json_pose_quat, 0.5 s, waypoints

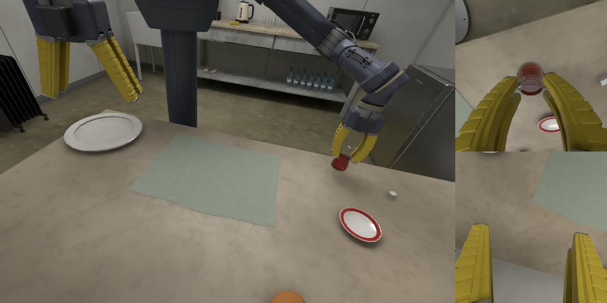R 592 -170 271, 0 0 -100, 17 99 0, 110. L 585 494 61, 11 -8 -99, 57 82 -1, 37. Camera 1002 -21 453, -76 22 -62, 21 97 9
{"right": {"position": [0.592, -0.170, 0.271], "rotation": [0.000, -0.086, -0.996, 0.000], "gripper": 0.110}, "left": {"position": [0.585, 0.494, 0.061], "rotation": [0.065, 0.298, 0.952, -0.024], "gripper": 0.037}}

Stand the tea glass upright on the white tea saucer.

{"left": {"position": [0.628, 0.478, 0.099], "rotation": [0.065, 0.298, 0.952, -0.023], "gripper": 0.031}}
